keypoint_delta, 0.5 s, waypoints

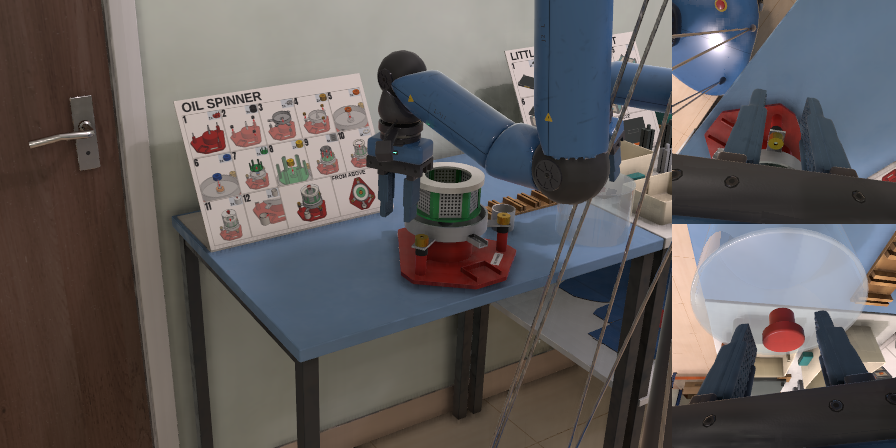R 513 613 1592, 28 91 32, -76 0 65, 52. L 98 566 1290, 0 100 0, -86 0 51, 32. Base. Camera 749, 0 42 91, 100 1 0

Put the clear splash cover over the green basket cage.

R500500500466499528533499471 L500500501499500499499501499 B500500500
